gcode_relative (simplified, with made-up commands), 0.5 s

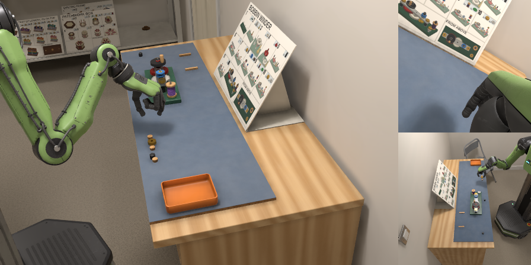R 418 -284 86, 0 0 -100, 80 -60 0, 21, tips 15 22 124, 15 72 125, 6 43 73, -10 40 66. Base. Camera -99 -1353 780, 45 70 -55, 82 -57 -6

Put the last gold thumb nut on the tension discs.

G91 G1 X-25.3 Y-38.9 Z-25.4 A0.2 B-0.2 C-12.2 S22.3
